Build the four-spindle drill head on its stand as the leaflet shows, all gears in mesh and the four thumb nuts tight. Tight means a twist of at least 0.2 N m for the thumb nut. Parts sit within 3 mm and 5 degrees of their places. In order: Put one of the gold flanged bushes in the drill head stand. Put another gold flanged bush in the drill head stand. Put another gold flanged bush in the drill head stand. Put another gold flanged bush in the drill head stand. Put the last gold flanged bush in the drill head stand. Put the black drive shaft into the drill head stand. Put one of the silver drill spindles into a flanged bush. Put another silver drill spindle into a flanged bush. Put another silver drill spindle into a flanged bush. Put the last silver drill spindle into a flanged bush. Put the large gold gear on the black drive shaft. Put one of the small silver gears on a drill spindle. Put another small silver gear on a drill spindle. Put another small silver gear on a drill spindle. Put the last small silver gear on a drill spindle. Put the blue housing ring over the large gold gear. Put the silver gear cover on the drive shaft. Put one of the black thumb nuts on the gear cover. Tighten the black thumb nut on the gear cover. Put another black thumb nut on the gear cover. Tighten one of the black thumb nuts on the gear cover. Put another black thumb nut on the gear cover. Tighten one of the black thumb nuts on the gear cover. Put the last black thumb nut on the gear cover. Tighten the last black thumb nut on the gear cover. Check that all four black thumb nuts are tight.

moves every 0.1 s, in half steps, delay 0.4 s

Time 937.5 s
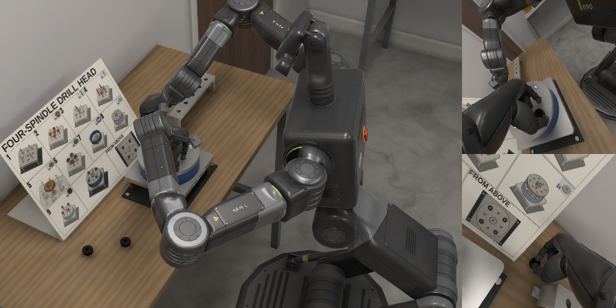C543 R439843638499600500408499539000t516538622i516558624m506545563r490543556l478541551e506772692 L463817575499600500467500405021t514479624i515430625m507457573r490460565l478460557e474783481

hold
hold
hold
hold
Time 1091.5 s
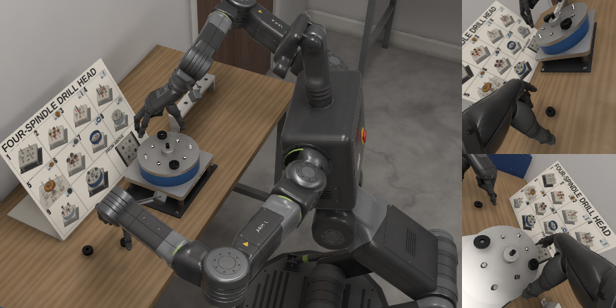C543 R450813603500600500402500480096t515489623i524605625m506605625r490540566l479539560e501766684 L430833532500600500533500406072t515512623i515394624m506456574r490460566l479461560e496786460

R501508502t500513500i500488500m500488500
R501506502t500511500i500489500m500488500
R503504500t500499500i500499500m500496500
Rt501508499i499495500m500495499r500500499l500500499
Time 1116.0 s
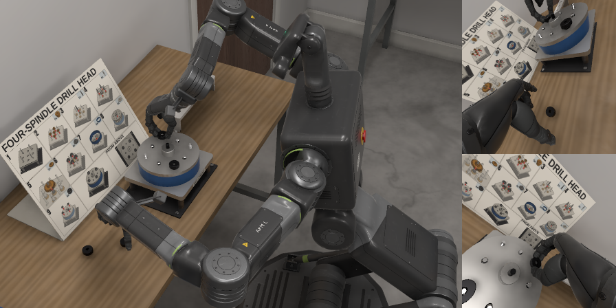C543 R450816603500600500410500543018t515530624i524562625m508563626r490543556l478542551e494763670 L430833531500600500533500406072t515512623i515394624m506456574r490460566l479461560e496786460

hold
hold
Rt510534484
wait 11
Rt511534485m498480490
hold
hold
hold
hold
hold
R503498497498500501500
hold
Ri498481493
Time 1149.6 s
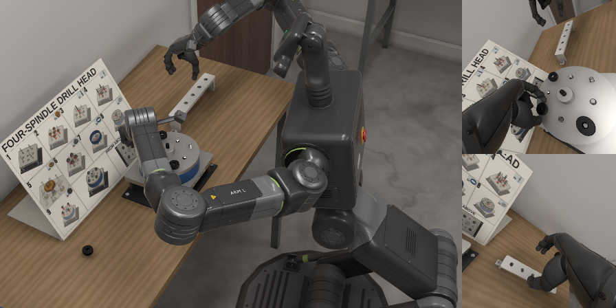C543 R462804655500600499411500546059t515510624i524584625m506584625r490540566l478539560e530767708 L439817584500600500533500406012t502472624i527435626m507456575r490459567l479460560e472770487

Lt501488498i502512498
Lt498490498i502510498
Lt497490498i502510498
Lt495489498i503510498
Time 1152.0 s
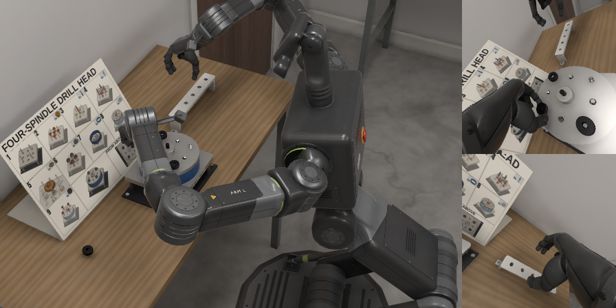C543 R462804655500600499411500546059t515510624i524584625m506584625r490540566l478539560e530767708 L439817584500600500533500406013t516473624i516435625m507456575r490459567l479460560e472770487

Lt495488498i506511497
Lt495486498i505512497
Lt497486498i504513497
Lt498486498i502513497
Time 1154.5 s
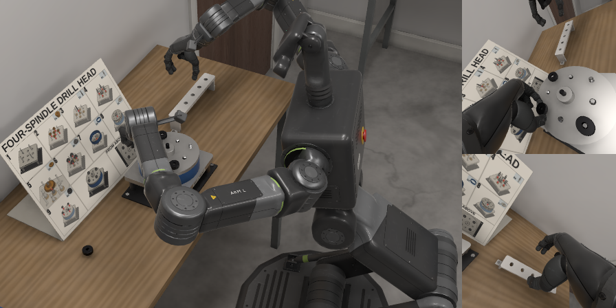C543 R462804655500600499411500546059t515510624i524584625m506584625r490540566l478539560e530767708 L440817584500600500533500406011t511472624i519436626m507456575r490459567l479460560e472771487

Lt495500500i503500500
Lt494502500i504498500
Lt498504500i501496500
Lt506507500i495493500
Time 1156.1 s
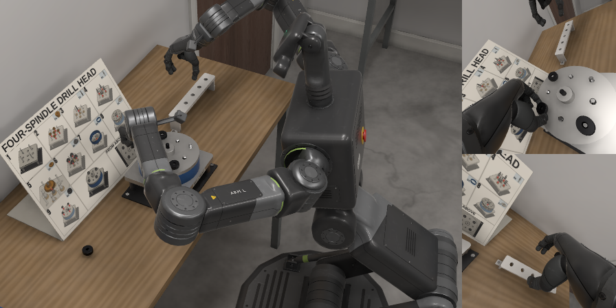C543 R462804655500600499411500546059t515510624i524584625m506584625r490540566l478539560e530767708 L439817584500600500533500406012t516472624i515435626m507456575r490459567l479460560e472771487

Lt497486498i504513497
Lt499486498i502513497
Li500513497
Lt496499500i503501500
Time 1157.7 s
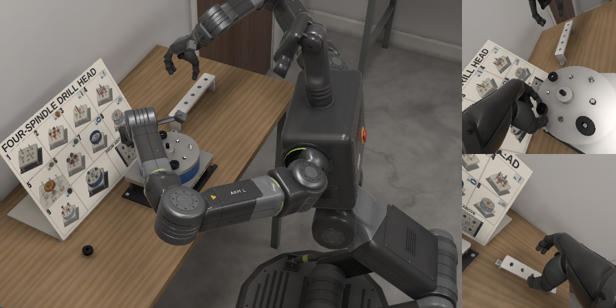C543 R462804655500600499411500546059t515510624i524584625m506584625r490540566l478539560e530767708 L440817584500600500533500406017t516476624i515432626m507456575r490459567l479460560e472771487

Lt496489498i504511497
Lt495488498i505511497
Lt495487498i505512497
Lt496486498i504513497
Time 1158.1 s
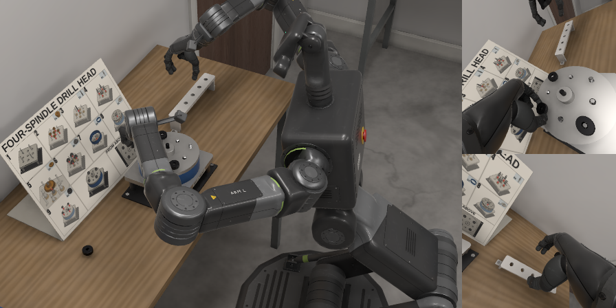C543 R462804655500600499411500546059t515510624i524584625m506584625r490540566l478539560e530767708 L440817584500600500533500406012t515472624i515435626m507456575r490459567l479460560e472771487

Lt498486498i503513497
Lt500486498i501513497
Lt496497500i504503500
Lt495501500i504499500
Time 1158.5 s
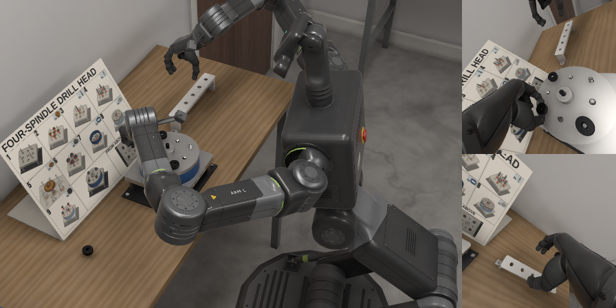C543 R462804655499600499411500546059t515510624i524584625m506584625r490540566l478539560e530767708 L440817584500600500533500406009t507470624i523437626m507456575r490459567l479460560e472771487

Lt495502500i504498500
Lt499505500i500495500
Lt507508500i493493500
Lt515509500i486492500
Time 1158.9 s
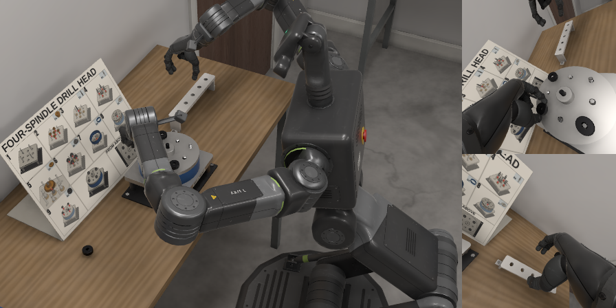C543 R462804655500600499411500546059t515510624i524584625m506584625r490540566l478539560e530767708 L440817584500600500533500406003t501466624i530441626m507456575r490459567l479460560e472771487

Lt517507500i485494500
Lt511501499i490500499
Lt505494499i496506499
Lt501488498i500512498
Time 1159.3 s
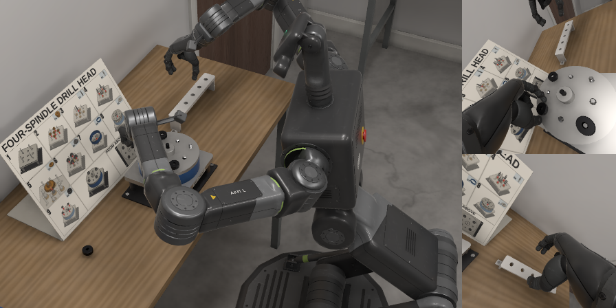C543 R462804655500600499411500546059t515510624i524584625m506584625r490540566l478539560e530767708 L439817584500600500533500406012t502472624i527434626m507456575r490459567l479460560e472771487

Lt500488498i501512498
Lt498490498
Lt497490498i502510498
Lt496489497i504510497
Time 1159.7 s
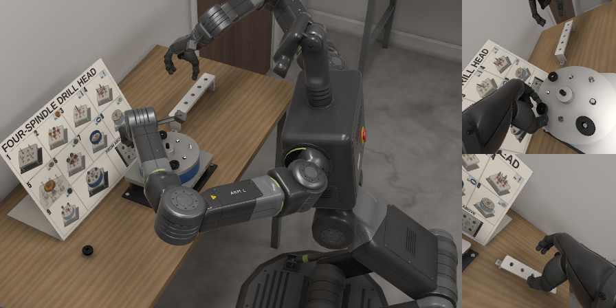C543 R462804655500600499411500546059t515510624i524584625m506584625r490540566l478539560e530767708 L440817584500600500533500406014t516474624i515434625m507456575r490459567l479460560e472771487

Lt495488498i505511497
Lt495487498i506512497
Lt496486498i505512497
Lt497486498i503513497
Lt499486498i501513497
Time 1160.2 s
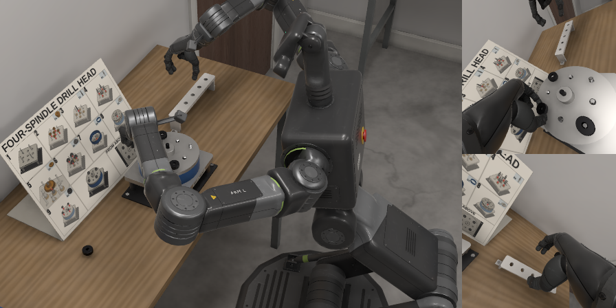C543 R462804655500600499411500546059t515510624i524584625m506584625r490540566l478539560e530767708 L440817584500600500533500406012t513472624i516436626m507456575r490459567l479460560e472771487

hold
Lt496500500i504501500
Lt495502500i505498500
L500500500t497504500i503497500
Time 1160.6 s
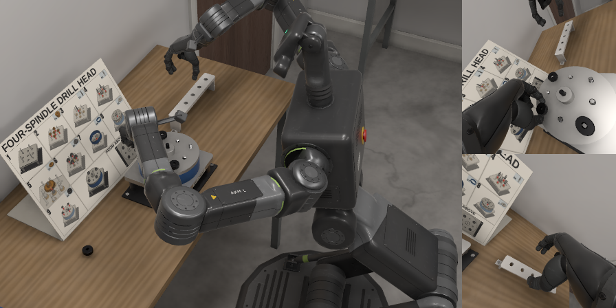C543 R462804655499600499411500546059t515510624i524584625m506584625r490540566l478539560e530767708 L440817584500600500533500406007t505468624i525438626m507456575r490459567l479460560e472771487

Lt503507500i496494500
Lt512509500i489492500
Lt516508500i484493500
Lt514503500i488497500
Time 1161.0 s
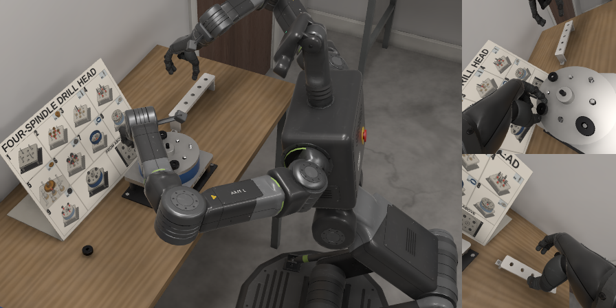C543 R462804655500600499411500546059t515510624i524584625m506584625r490540566l478539560e530767708 L440817584500600500533500406004t499467624i531440626m507456575r490459567l479460560e472771487

Lt508497499i494504499
Lt503490498i499510498
Lt501487498i501513498
Lt498489498
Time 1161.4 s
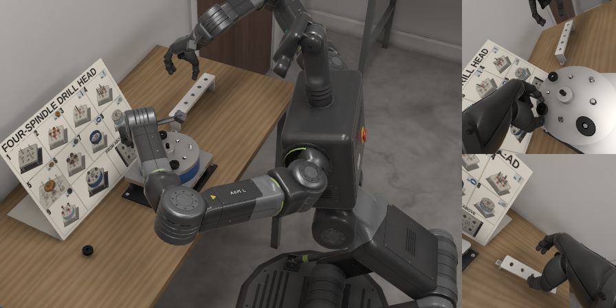C543 R462804655500600499411500546059t515510624i524584625m506584625r490540566l478539560e530767708 L439817584500600500533500406017t509475624i521432626m507456575r490459567l479460560e472771487

Lt497490498i502510498
Lt496489497i503510497
Lt496488498i505510497
Lt495487498i505511497
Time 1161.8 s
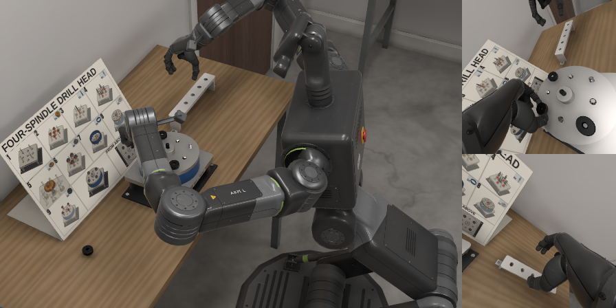C543 R462804655500600499411500546059t515510624i524584625m506584625r490540566l478539560e530767708 L439817584500600500533500406013t516473624i515435625m507456575r490459567l479460560e472771487

Lt495486498i505512497
Lt497486498i504513497
Lt499485498i503513497
Lt500486498i500512497
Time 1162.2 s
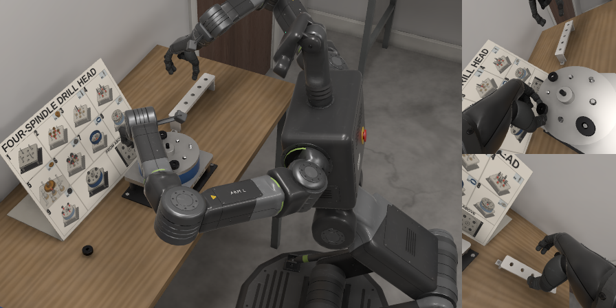C543 R462804655500600499411500546059t515510624i524584625m506584625r490540566l478539560e530767708 L439817584500600500533500406012t512472624i517436626m507456575r490459567l479460560e472771487

Lt496498500i503502500
Lt495501500i504499500
Lt496503500i504497500
Lt500505500i499495500
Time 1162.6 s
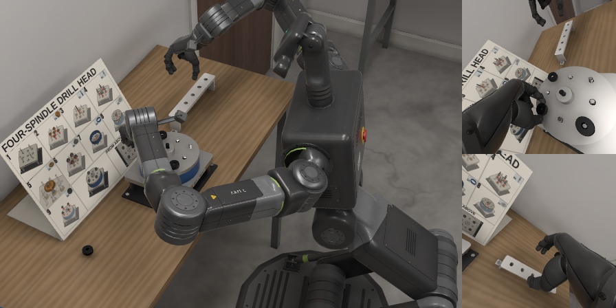C543 R462804655499600499411500546059t515510624i524584625m506584625r490540566l478539560e530767708 L440817584500600500533500406005t504468624i527440626m507456575r490459567l479460560e472771487

Lt509508500i492492500
Lt515508500i485492500
Lt516506500i486495500
Lt510500499i491501499
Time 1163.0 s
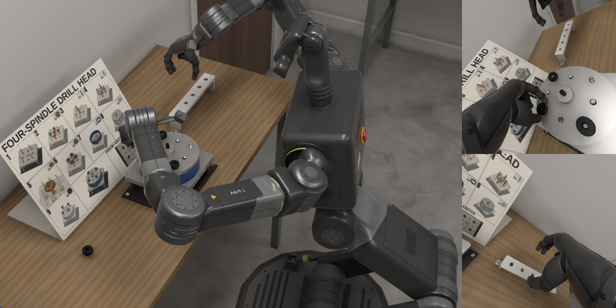C543 R462804655500600499411500546059t515510624i524584625m506584625r490540566l478539560e530767708 L439817584500600500533500406005t498467624i532440626m507456575r490459567l479460560e472771487

Lt505493499i498508499
Lt502488498i501513498
Lt498489498i501512498
Li501510498
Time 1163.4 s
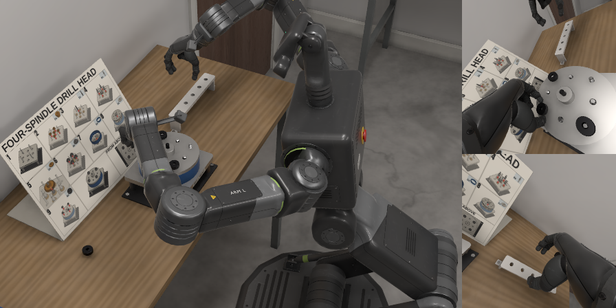C543 R462804655500600499411500546059t515510624i524584625m506584625r490540566l478539560e530767708 L439817584500600500533500406018t512476624i518431626m507456575r490459567l479460560e472771487

Lt497489497i503510497
Lt496489497i504510497
Lt495488498i505511497
Lt495487498i505511497
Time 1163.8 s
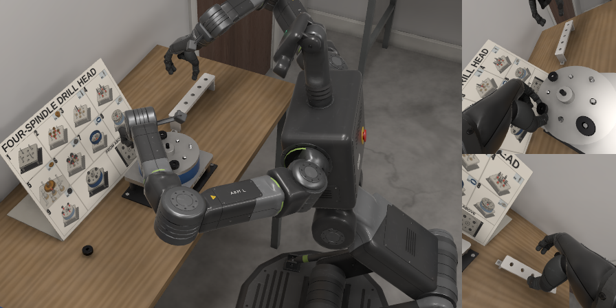C543 R462804655500600499411500546059t515510624i524584625m506584625r490540566l478539560e530767708 L439817584500600500533500406012t516473624i515436626m507456575r490459567l479460560e472771487

Lt496486498i504512497
L502498499t498485498i503513497
Lt500486498i502513497
Lt496497500i504503500
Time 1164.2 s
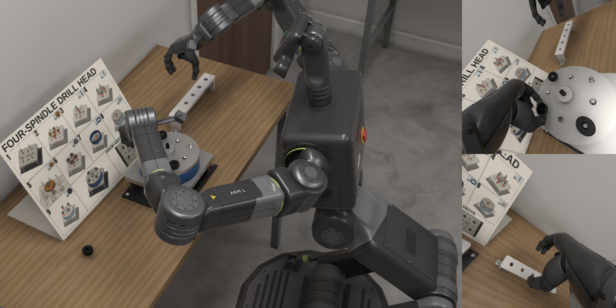C543 R462804655500600499411500546059t515510624i524584625m506584625r490540566l478539560e530767708 L439817584500600500533500406011t511472624i519436626m507456575r490459567l479460560e472771487

Lt496500500i504500500
Lt495503500i504498500
Lt499505500i501497500
Lt506508500i495493500
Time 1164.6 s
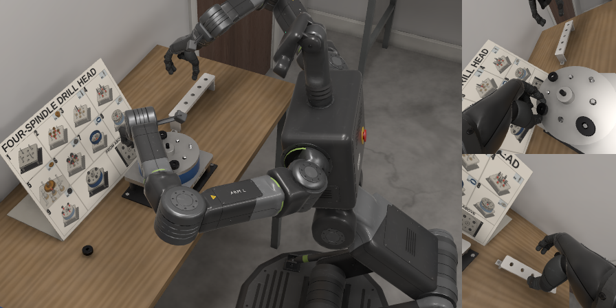C543 R462804655500600499411500546059t515510624i524584625m506584625r490540566l478539560e530767708 L439817584500600500533500406004t502467624i527440626m507456575r490459567l479460560e472771487

Lt513509500i487492500
Lt517507500i484494500
Lt513502500i489499500
Lt507495499i496505499
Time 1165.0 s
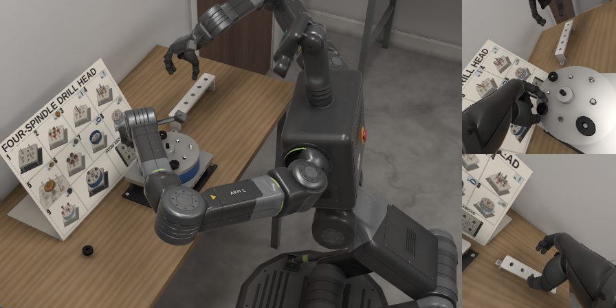C543 R462804655500600499411500546059t515510624i524584625m506584625r490540566l478539560e530767708 L439817584500600500533500406006t497468624i532439626m507456575r490459567l479460560e472771487

Lt502489498i500511498
Lt500487498i501512498
Lt497490498i501510498
Lt497490498
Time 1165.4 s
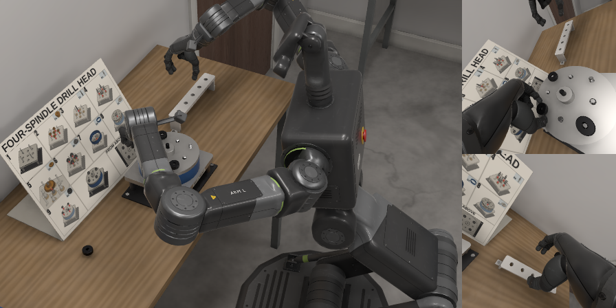C543 R462804655500600499411500546059t515510624i524584625m506584625r490540566l478539560e530767708 L439817584500600500533500406018t515476624i516431626m507456575r490459567l479460560e472771487

Lt496490498i503510497
Lt496489498i505511497
Lt495487498i506511497
Lt495486498i505512497
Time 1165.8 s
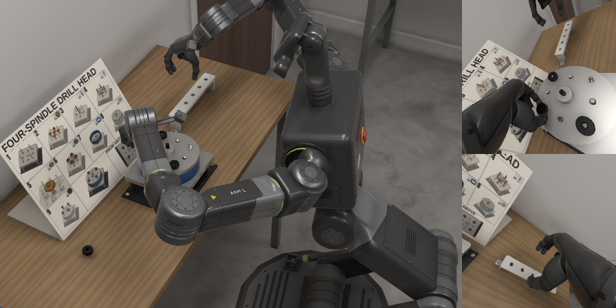C543 R462804655499600499411500546059t515510624i524584625m506584625r490540566l478539560e530767708 L440817584500600500533500406012t515472624i515436626m507456575r490459567l479460560e472771487

Lt496486498i504513497
Lt498486498i502513497
Lt500486498i500513497
Lt495498500i503502500
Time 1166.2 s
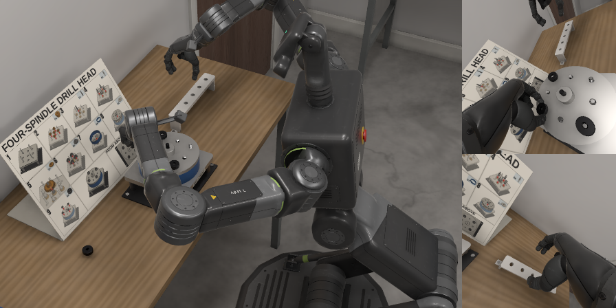C543 R462804655500600499411500546059t515510624i524584625m506584625r490540566l478539560e530767708 L440817584500600500533500406010t510471625i522436626m507456575r490459567l479460560e472771487

Lt494502500i504499500
Lt496504500i503497500
Lt502507500i497494500
Lt511509500i490492500
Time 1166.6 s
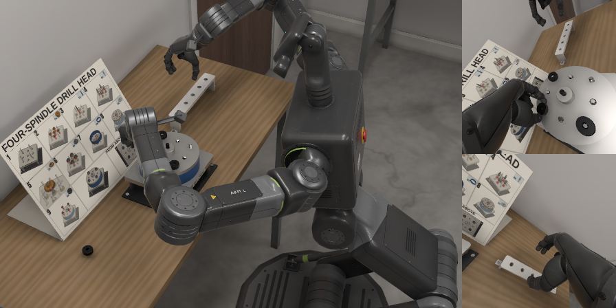C543 R462804655500600499411500546059t515510624i524584625m506584625r490540566l478539560e530767708 L439817584500600500533500406003t502465624i529441626m507456575r490459567l479460560e472771487

Lt516508500i484493500
Lt515504499i487497499
Lt509498499i493502499
Lt504492498i499509498
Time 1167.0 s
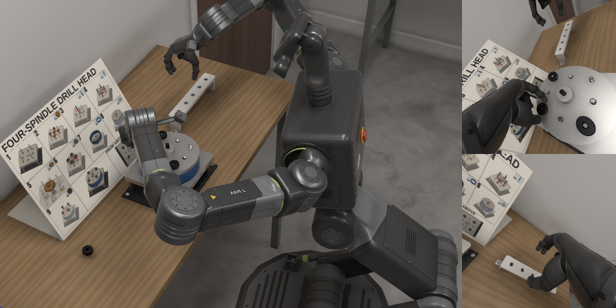C543 R462804655500600499411500546059t515510624i524584625m506584625r490540566l478539560e530767708 L439817584500600500533500406010t499470624i530436626m507456575r490459567l479460560e472771487

Lt501488498i501512498
Lt498489498i501511498
Lt497490498
Lt497490498i503510498
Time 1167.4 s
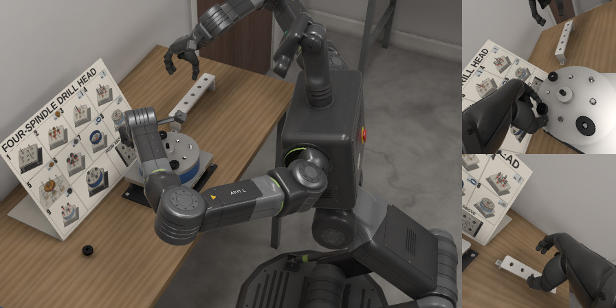C543 R462804655500600499411500546059t515510624i524584625m506584625r490540566l478539560e530767708 L439817584500600500533500406015t516474624i515433625m507456575r490459567l479460560e472771487

Lt496489498i504510498
Lt495488498i505511497
Lt495487498i505512497
Lt496486498i505513497
Lt497485498i503513497
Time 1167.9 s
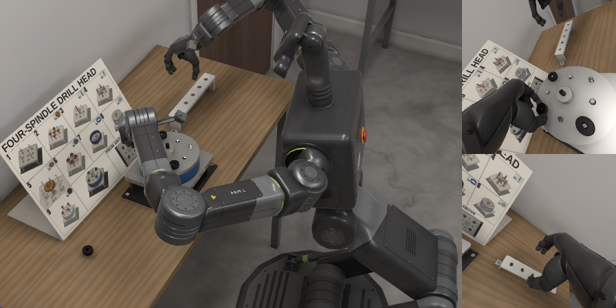C543 R462804655499600499411500546059t515510624i524584625m506584625r490540566l478539560e530767708 L440817584500600500533500406012t514472624i516436626m507456575r490459567l479460560e472771487

Lt499486498i501513497
Lt495497500i503503500
Lt495501500i504500500
Lt495502500i504498500
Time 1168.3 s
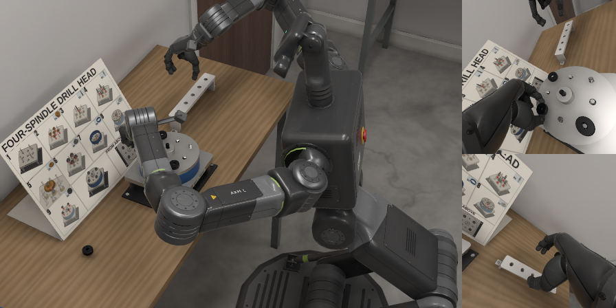C543 R462804655500600499411500546059t515510624i524584625m506584625r490540566l478539560e530767708 L440817584500600500533500406008t507470624i524438626m507456575r490459567l479460560e472771487

Lt499505500i500496500
Lt507508500i493492500
Lt515509500i486492500
Lt517507499i485494499
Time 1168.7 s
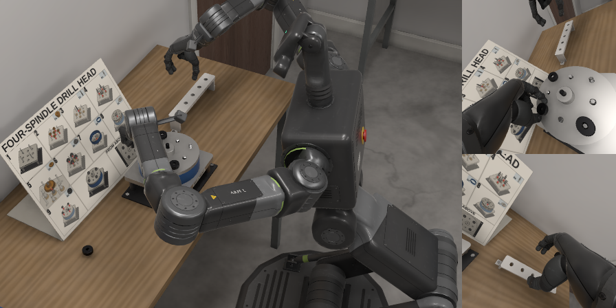C543 R462804655500600499411500546059t515510624i524584625m506584625r490540566l478539560e530767708 L439817584500600500533500406004t500466624i530440626m507456575r490459567l479460560e472771487

Lt511501499i490500499
Lt505494499i496506499
Lt501488498i500512498
Lt501488498i502512498
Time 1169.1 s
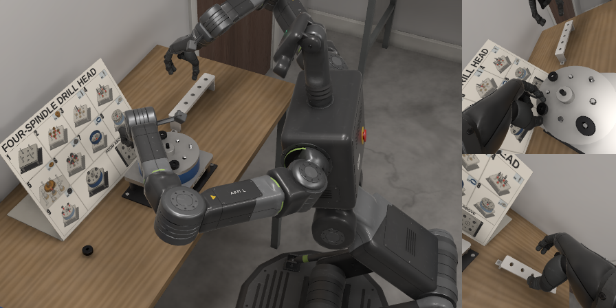C543 R462804655500600499411500546059t515510624i524584625m506584625r490540566l478539560e530767708 L439817584500600500533500406015t505474625i525433626m507456575r490459567l479460560e472771487

Lt498490498
Lt497490498i502510498
Lt495489498i503510498
Lt495488498i504511497
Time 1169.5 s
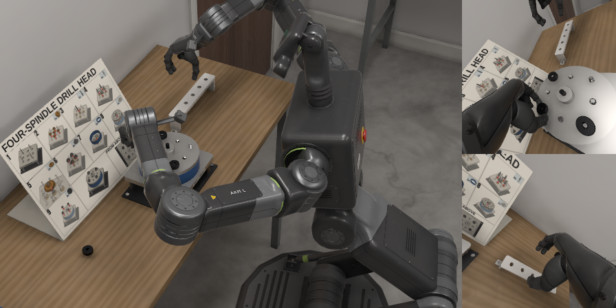C543 R462804655500600499411500546059t515510624i524584625m506584625r490540566l478539560e530767708 L439817584500600500533500406013t516473624i515435625m507456575r490459567l479460560e472771487

Lt495487498i505511497
Lt496486498i505512497
Lt497486498i504513497
Lt499486498i502513497
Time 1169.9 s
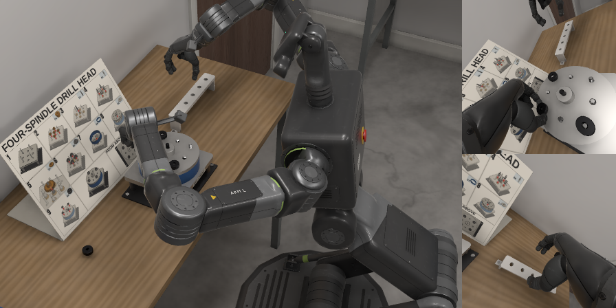C543 R462804655500600499411500546059t515510624i524584625m506584625r490540566l478539560e530767708 L440817584500600500533500406012t514472624i516436626m507456575r490459567l479460560e472771487

hold
Lt495499500i503501500
Lt494502500i505498500
Lt496504500i503497500
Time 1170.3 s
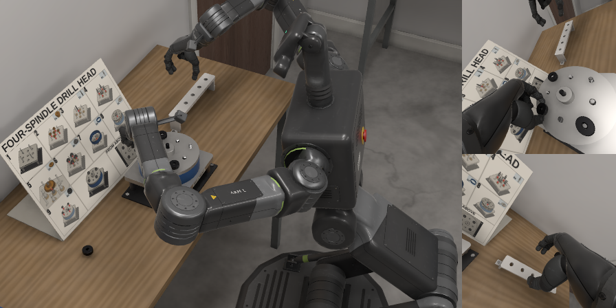C543 R462804655500600499411500546059t515510624i524584625m506584625r490540566l478539560e530767708 L440817584500600500533500406007t505469624i525438626m507456575r490459567l479460560e472771487

Lt503507500i496493500
Lt512509500i488492500
Lt517508500i484493500
Lt514503499i488498499
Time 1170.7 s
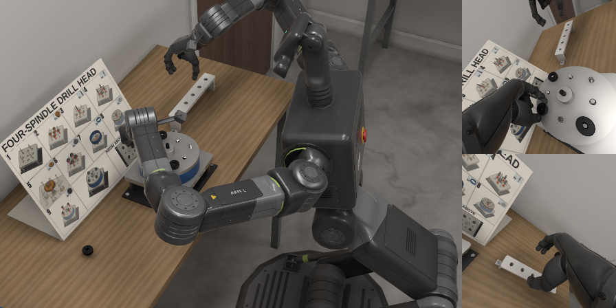C543 R462804655500600499411500546059t515510624i524584625m506584625r490540566l478539560e530767708 L439817584500600500533500406004t499467624i531440626m507456575r490459567l479460560e472771487

Lt508497499i494504499
Lt503490498i500510498
Lt501488498i501512498
Lt498489498i502510498
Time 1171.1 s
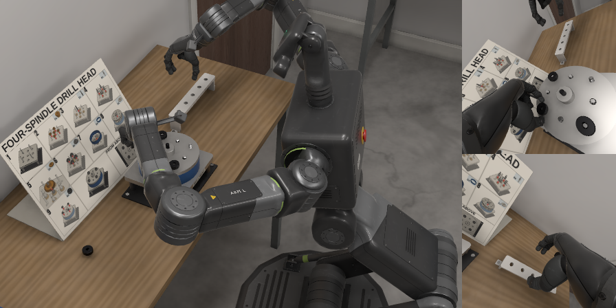C543 R462804655500600499411500546059t515510624i524584625m506584625r490540566l478539560e530767708 L439817584500600500533500406017t509475625i521432626m507456575r490459567l479460560e472771487

Lt497490498
Lt496489498i503510498
Lt496489498i504511498
Lt495488497i505511497
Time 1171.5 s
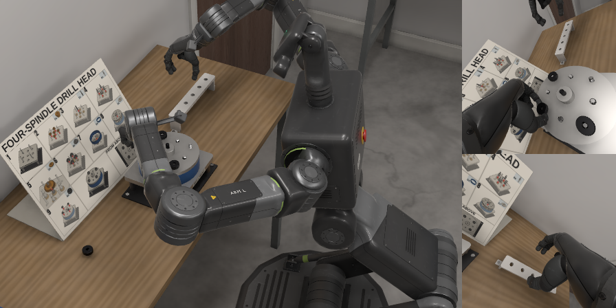C543 R462804655500600499411500546059t515510624i524584625m506584625r490540566l478539560e530767708 L439817584500600500533500406012t516473624i515435625m507456575r490459567l479460560e472771487

Lt496486498i505512497
L502500499t497486498i504513497
Lt498486498i502513497
Lt500486498
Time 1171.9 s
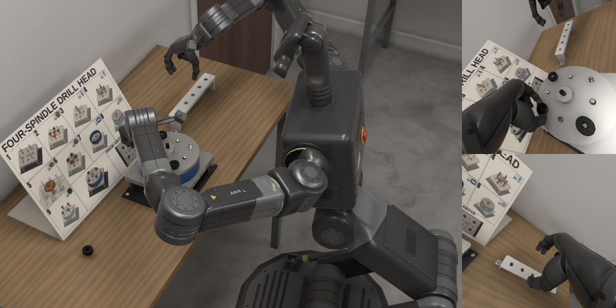C543 R462804655499600499411500546059t515510624i524584625m506584625r490540566l478539560e530767708 L440817584500600500533500406012t512472624i518436626m507456575r490459567l479460560e472771487

Lt496498500i503502500
Lt494501500i504499500
Lt495503500i504498500
Lt500506500i499495500
